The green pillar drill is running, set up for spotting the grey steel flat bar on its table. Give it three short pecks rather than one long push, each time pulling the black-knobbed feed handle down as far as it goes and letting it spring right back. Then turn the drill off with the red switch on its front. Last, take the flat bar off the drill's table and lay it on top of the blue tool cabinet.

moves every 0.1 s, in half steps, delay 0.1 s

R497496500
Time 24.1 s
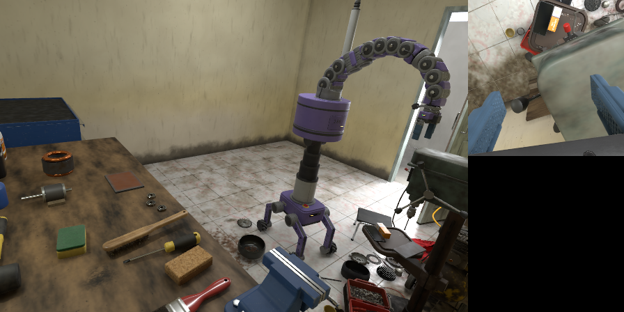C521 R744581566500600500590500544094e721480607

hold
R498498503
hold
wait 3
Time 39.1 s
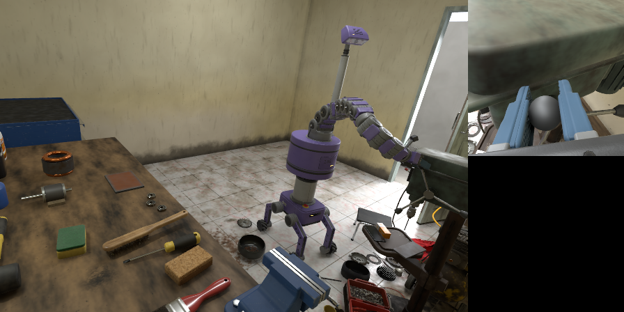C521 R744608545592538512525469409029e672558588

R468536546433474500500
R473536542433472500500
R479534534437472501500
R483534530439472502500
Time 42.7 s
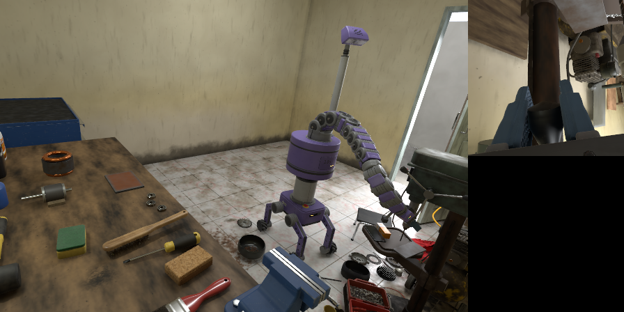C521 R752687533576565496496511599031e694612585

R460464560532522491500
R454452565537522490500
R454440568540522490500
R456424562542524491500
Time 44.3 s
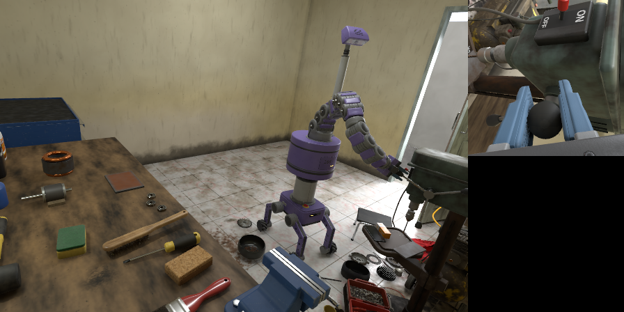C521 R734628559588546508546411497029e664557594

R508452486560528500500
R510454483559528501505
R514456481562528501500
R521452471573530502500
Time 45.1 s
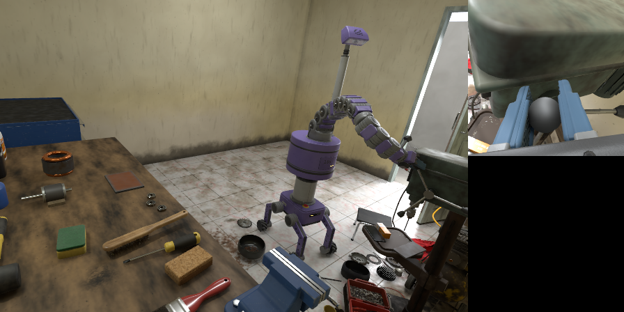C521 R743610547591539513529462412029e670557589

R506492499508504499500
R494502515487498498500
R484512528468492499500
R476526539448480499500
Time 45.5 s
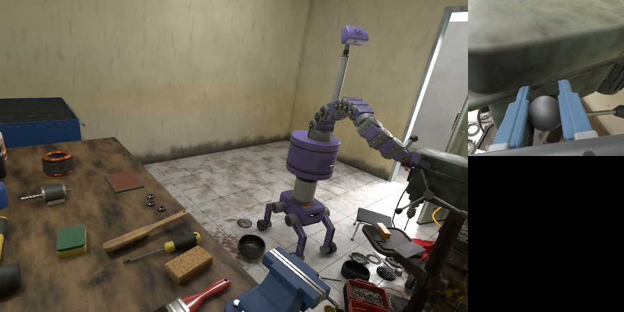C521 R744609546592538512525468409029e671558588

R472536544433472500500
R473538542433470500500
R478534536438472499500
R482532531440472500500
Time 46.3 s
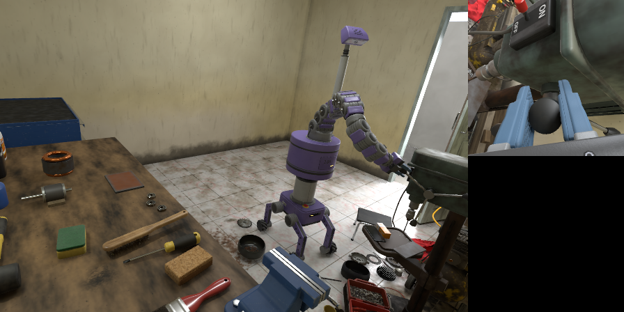C521 R734625558590544508544413478029e663557595

R491546526438470503500e498516496
R494568525425462504500
R494594521415458504500
R503602512420458507500
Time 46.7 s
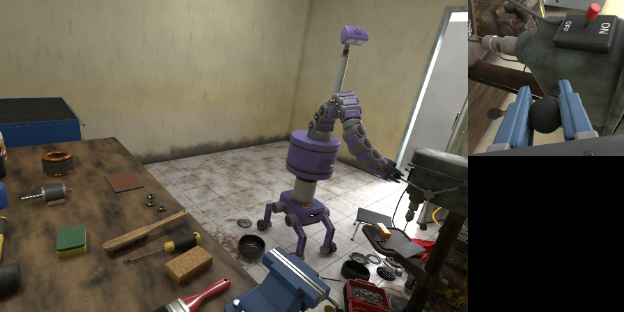C521 R730637561588547505543416532029e662561595

R512606501430462510500
R522606487439468512500
R532602474447472511500
R540594463453474510500
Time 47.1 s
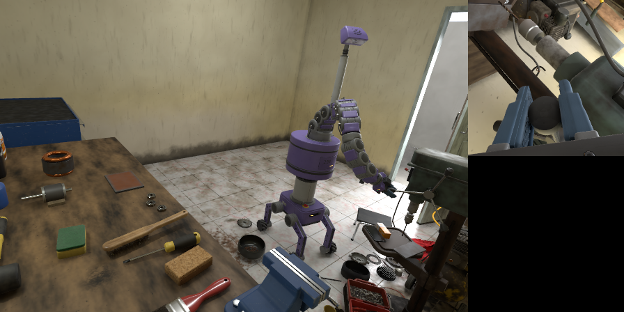C521 R731659559585553502530448580029e666577592

R549586451456476512500
R552572444459478512500
R553558439460480510505
R554540438464480511500
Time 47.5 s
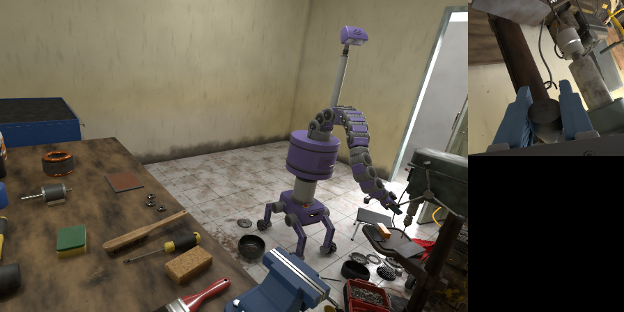C521 R739677549581559499516480597030e680594588

R551526441466480512500
R547514450468482509500
R538502459475486506500
R530496470482488504500
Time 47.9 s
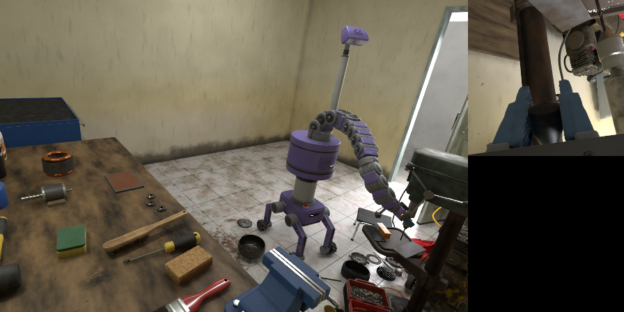C521 R749686537577563497501504600030e691608585

R525492476486490502500e510524490
R514488488492496501500
hold
R504486501
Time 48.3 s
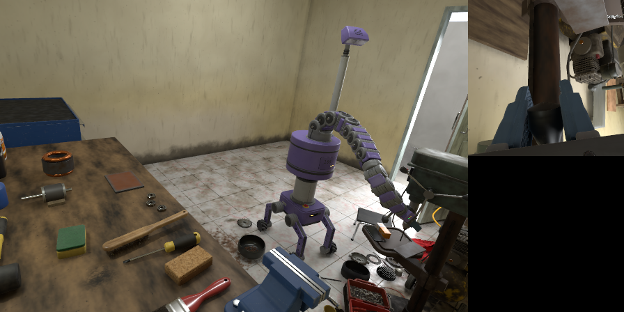C521 R753687532576565495495513599031e694612584

hold
hold
R492484514507506498500
R477482530518512496500
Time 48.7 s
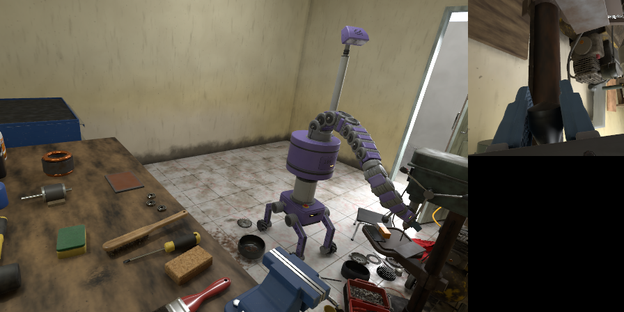C521 R753687532576565495495513599031e694612584

R464474548526518495500
R454464558533522492500
R449450565537524490500
R449440565540524490500
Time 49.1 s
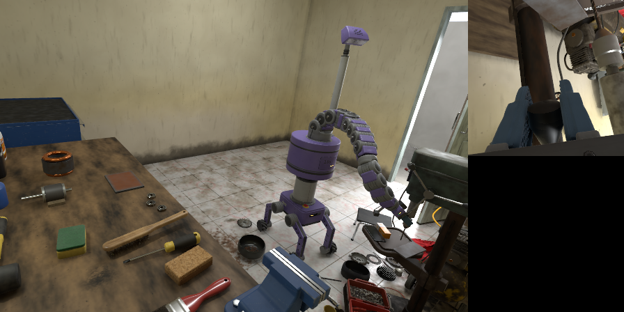C521 R745683541579562497507496600031e687602586

R453426563542524491500
R460416557541520488500
R467408548545524486500
R473406537550524490500
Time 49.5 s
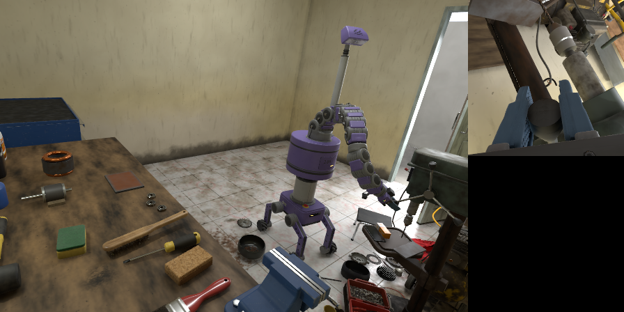C521 R735669555582557499524466591030e672585590

R480400527556528492500
R487396518563532492500
R494390508576536492505
R500392500583540492500
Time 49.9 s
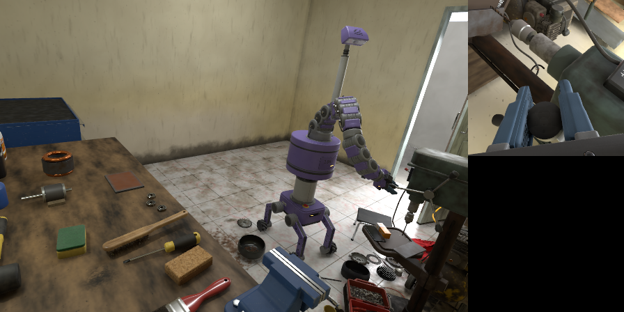C521 R731648561585552503538433563030e664568594

R502412497575538496505
R502436497564530498500
R504448495561528498500
R506450492561530498500
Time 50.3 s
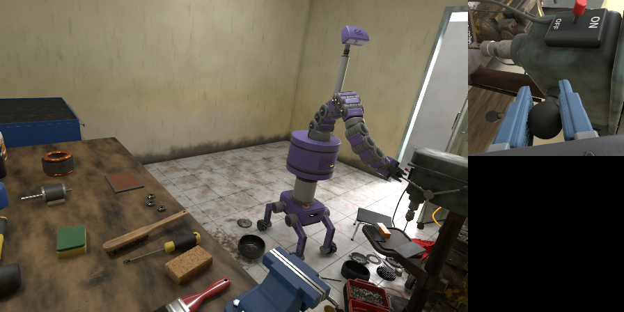C521 R733630559588547508546412509029e663558595

R510450487560530500500
R512452484560528500500
R513454482562528501500
R516458479562528501505
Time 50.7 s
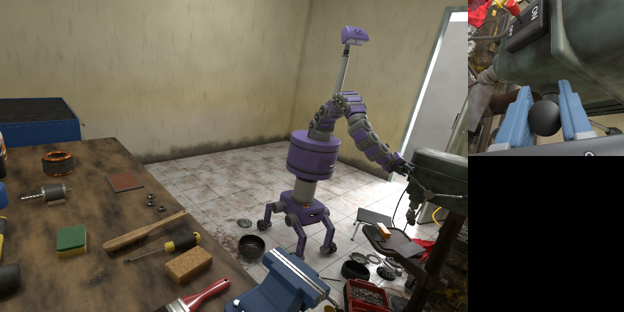C521 R736621556590543510543419461029e665555593

R524454471572532501500
R532450464580534503500
R532458467569528501500
R526470472550522500500
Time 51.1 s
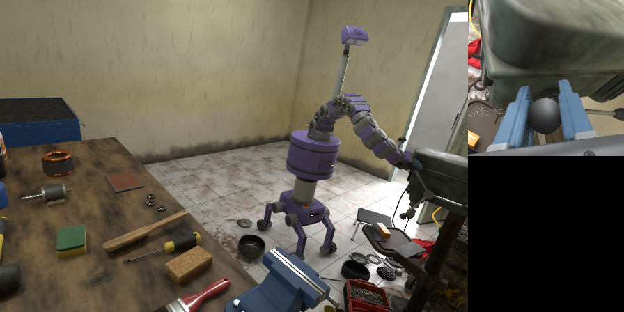C521 R741612549591540513532452418029e669556590

R518480483527512500500
R506492499
R491502516490498497500
R480512527470492497500
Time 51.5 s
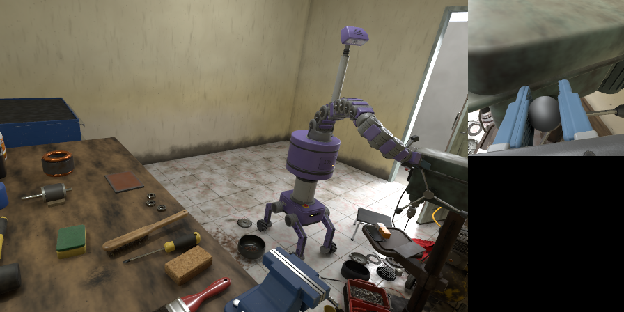C521 R745608545592538513525472407029e671559587

R474524538448482499500
R471532543431472499500
R473534540433470500500
R479532532437472501500
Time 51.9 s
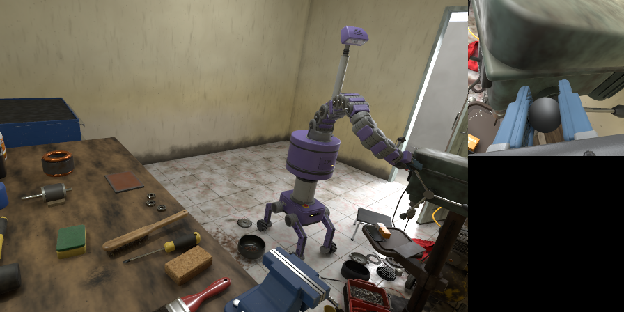C521 R739614552591539510533441426029e667555592

R481530528440472500500
R482532527440472500500
R482536527439472502500
R485540524439470502500e494510498
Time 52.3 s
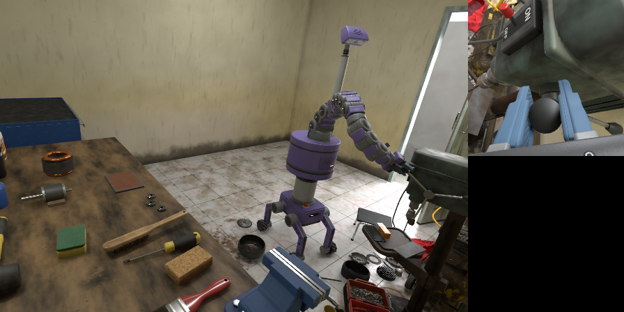C521 R734622557590543508543416467028e664556594

R488542523439470502500e496516495
R487550520439470502500
R492568521426464502500
R494592518415458504500
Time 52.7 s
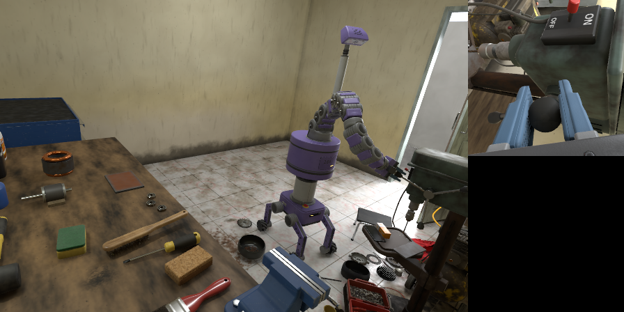C521 R731632560589546507544412516029e662559594

R501604508420458507500
R510608500430464510500
R520608487439468512500
R529602474446472512500
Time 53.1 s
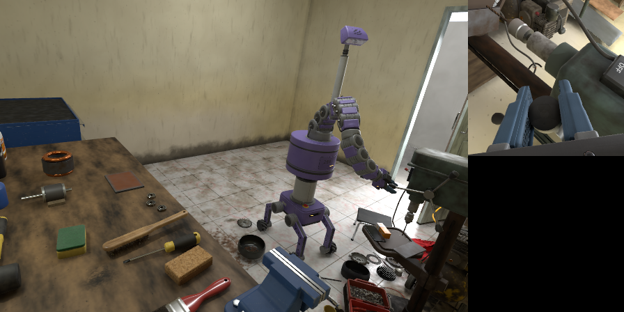C521 R730653560586551503533439572029e664573592

R539594464452476511500
R546584455457476511500
R551572445462476511500
R554560438462478511500
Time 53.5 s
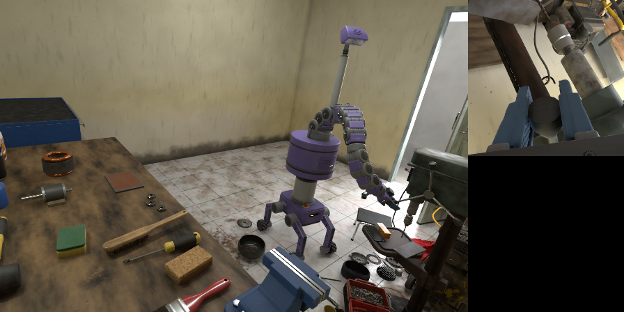C521 R736673552582557500519472594030e675590588

R552544437463482513500
R551530441466480512505
R544516451470484510500
R539506461475488506500
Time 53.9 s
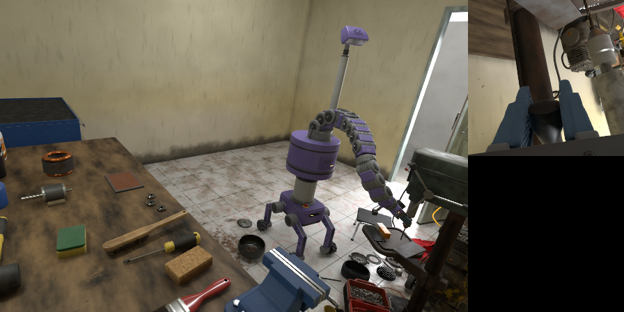C521 R746684540578562498504498600030e688605585

R530498473480488503500
R526494479486490502500
R517492488
R510490497497498500500
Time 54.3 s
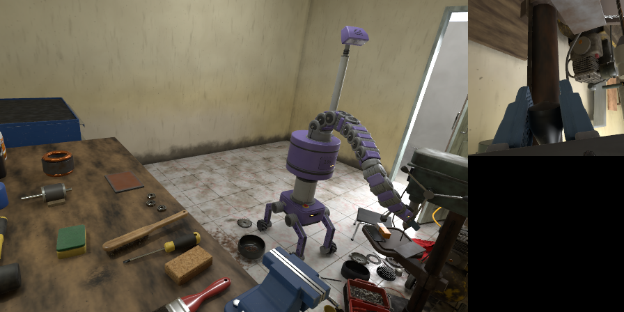C521 R752687533576565495495513599030e693611584

hold
hold
hold
R494488515510506497500
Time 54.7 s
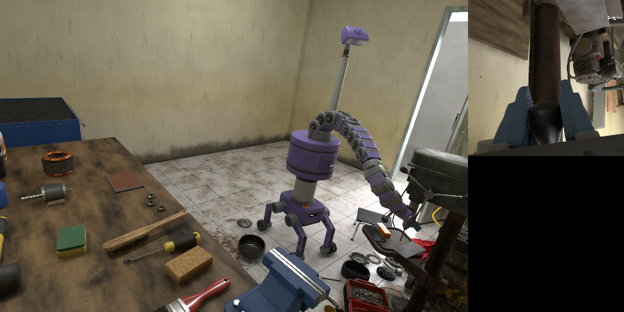C521 R752687532576565495494514599030e694612584

R481484533519512494500
R467478548526520492500
R459470559533522492500
R455458567536522492500
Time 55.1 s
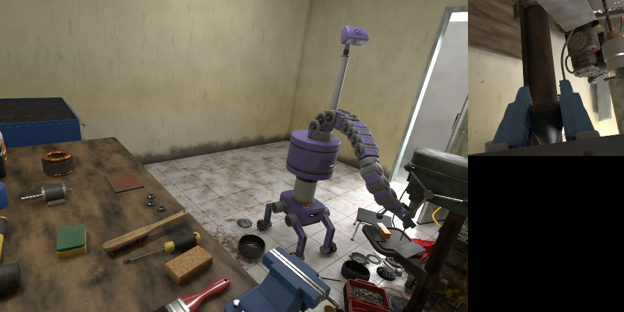C521 R748685538578563496504502600031e690605585

R454444568540524490500
R457428565543522489500
R459418559541520488500
R466408549546520489500
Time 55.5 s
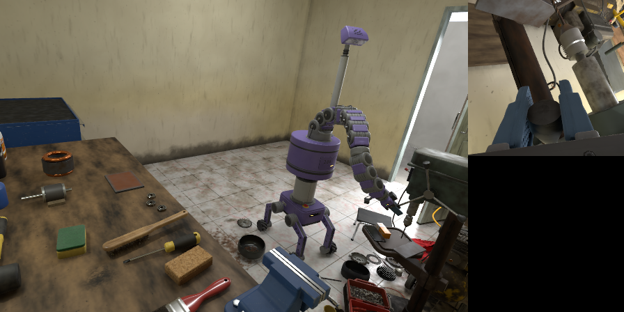C521 R737674552581559498522474594030e677589589

R471404539549522491500
R479396529556528492505
R486390519564532491500
R493388510574536491500
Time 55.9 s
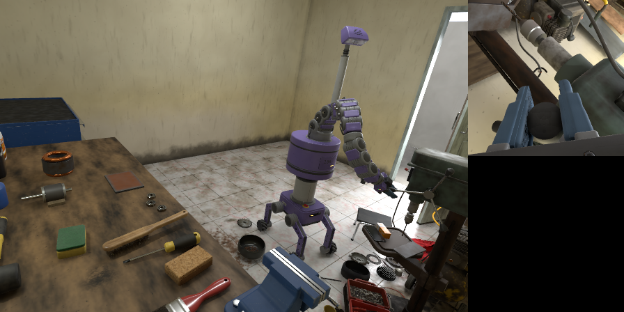C521 R732654561584554502535442573029e665572593

R497394500583540492500
R500414497575538493500
R500436497562532497505
R500448497561530498500
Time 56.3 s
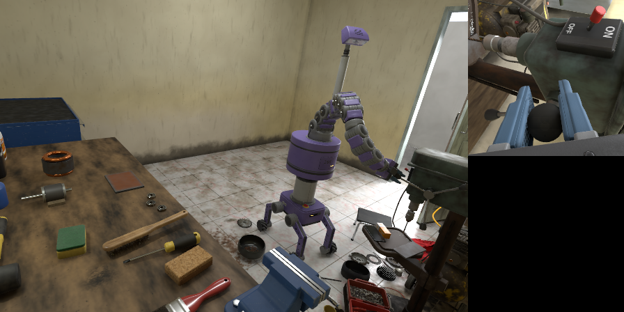C521 R733633560588548507545413521029e663559595

R502448494563530499500
R506448489563530499500
R508448486560528500500
R511452486559528501500
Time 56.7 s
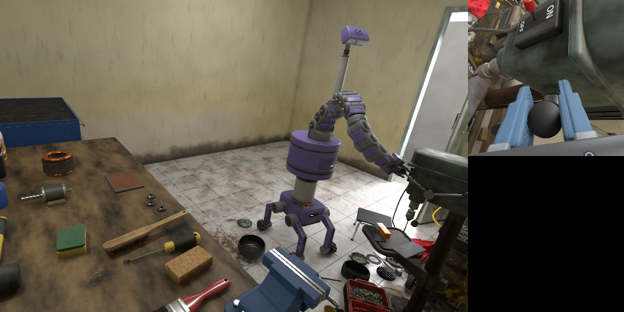C521 R735624557589544509545415472029e665556594

R516456482562528501505
R523450472573530499500
R532446464580534503500
R532454464570530503500
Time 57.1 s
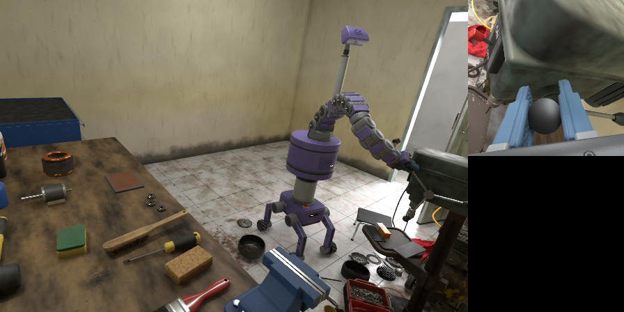C521 R739615552590541512537440429029e668555591

R528466473550522500517
R518478486527514500500
hold
hold
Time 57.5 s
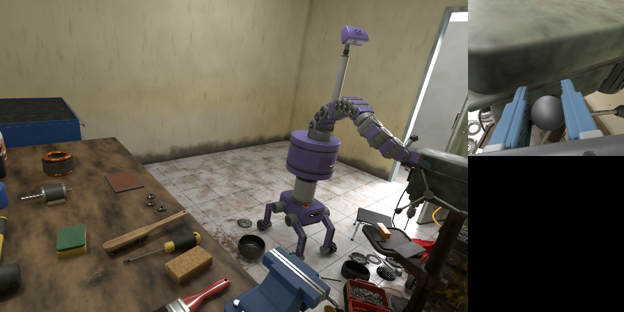C521 R745608546591538513525472407038e672558588

hold
R500496500501500498500
hold
R502498501
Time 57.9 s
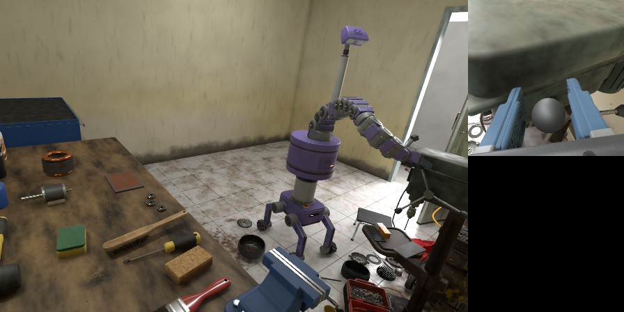C521 R745607545592537513524473407046e671558588

hold
hold
hold
R500496503
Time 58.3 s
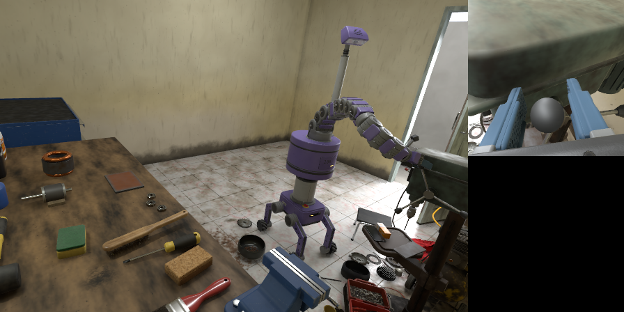C521 R745608545592537513524473407046e671559588

R499494504
hold
hold
hold
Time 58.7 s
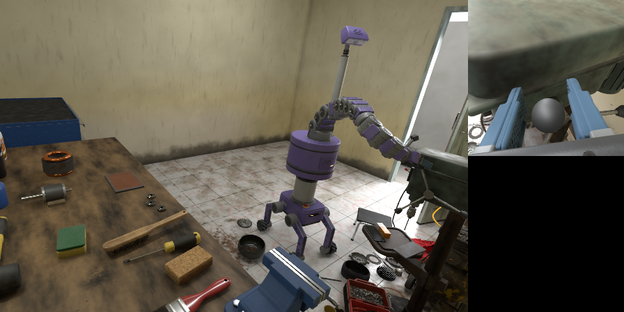C521 R745607546592537513524473407046e671558588

hold
hold
hold
hold
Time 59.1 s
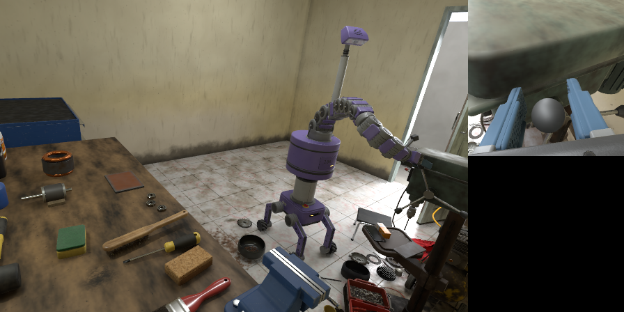C521 R745607546592537513524473407046e671558588

hold
hold
hold
hold
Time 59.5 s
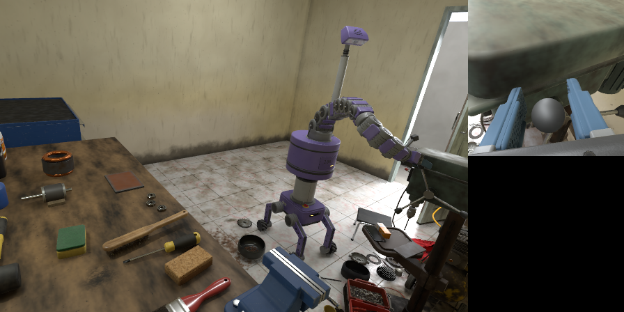C521 R745607546592537513524473407046e671558588

hold
hold
hold
hold
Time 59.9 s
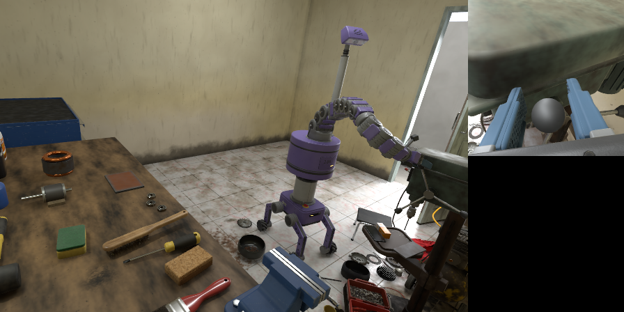C521 R745607546592537513524473407046e671558588

hold
hold
hold
hold
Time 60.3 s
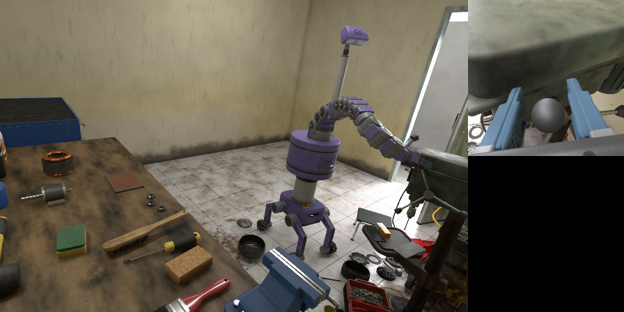C521 R745607546592537513524473407046e671558588

hold
hold
hold
hold
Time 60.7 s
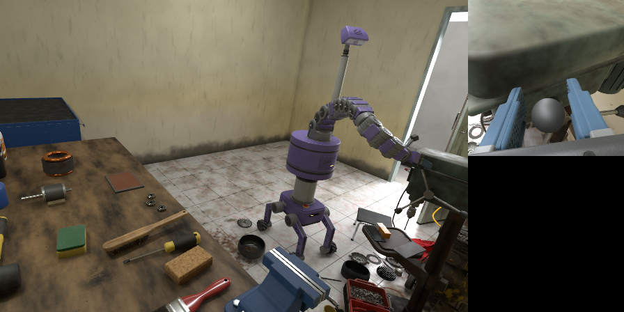C521 R745607546592537513524473407046e671558588

hold
R478488503
R450480507500502500485
R429486529505508496500
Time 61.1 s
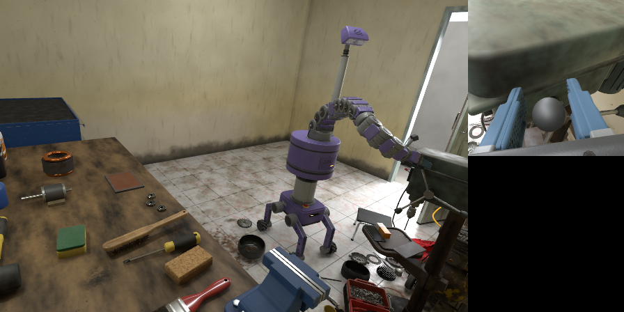C521 R743607546592537513524474407046e670558588

R428500553511512496467
R439512572516518495500
R460520585519518492473
R491526593520518493500
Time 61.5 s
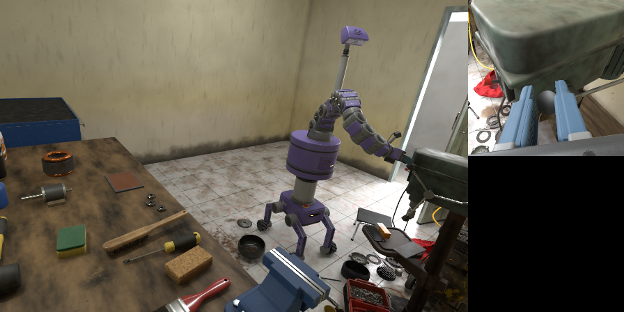C521 R729607555594533506513480403017e657550596

R518528593519518494500
R543526589516516495500
R561522578515514496500
R578524563511510498500
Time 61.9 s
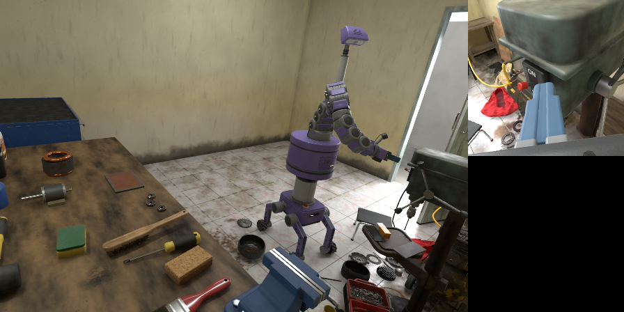C521 R731613574596527496498493400000e650550608

R585522546508508499500
R575520526
R558518509502502501500
R544514498
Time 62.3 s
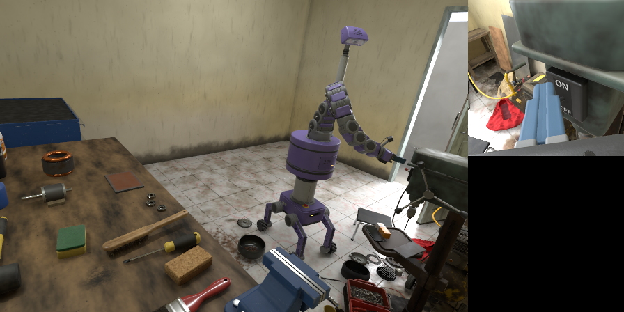C521 R748618584596525491491500400000e656556611

R530510497
R513504500
hold
R500498503
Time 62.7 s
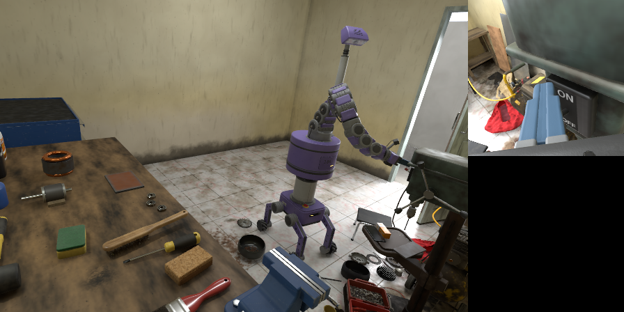C521 R755621583596526491491500400000e662559610

hold
hold
R499504502
R500516500
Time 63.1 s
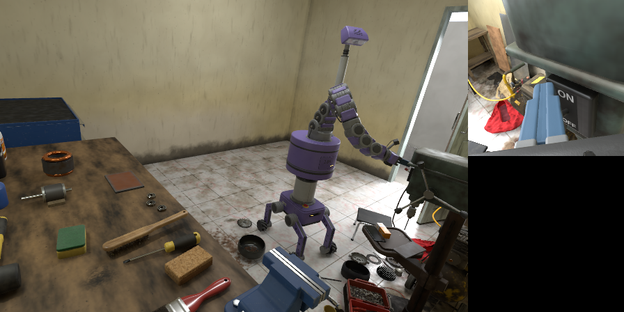C521 R755621583596526491491500400000e662559610

R502524501
R500524503
R500522503
R502518501
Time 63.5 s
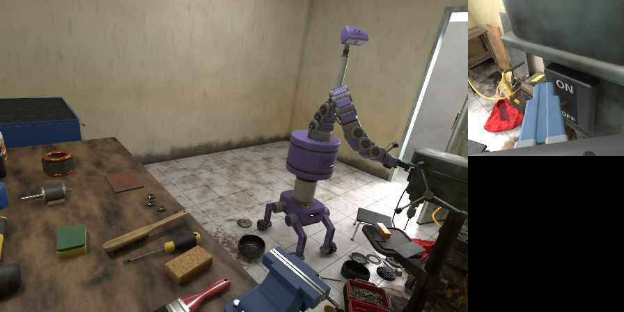C521 R755625583596526491491500400000e662563608

R496510502500500500500
R490500503
R471490506
R446480512
